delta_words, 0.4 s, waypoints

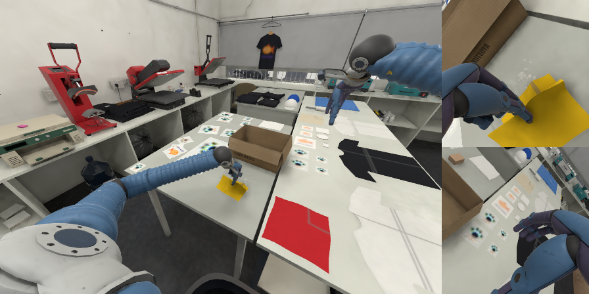R 436 220 559, 0 100 0, 49 0 87, 116, tips 15 -27 139, 23 111 142, 6 111 142, -11 112 137. L 67 602 574, -5 100 -6, -62 -8 -78, 0, tips 17 -33 144, 15 -48 142, 6 -38 73, -9 -36 58. Camera 649, 0 54 84, 100 1 0

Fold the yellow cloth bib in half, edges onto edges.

R right 0 L left 1 up 8 near 1 tipaway 0t501466493i506529483m500500496r500500500
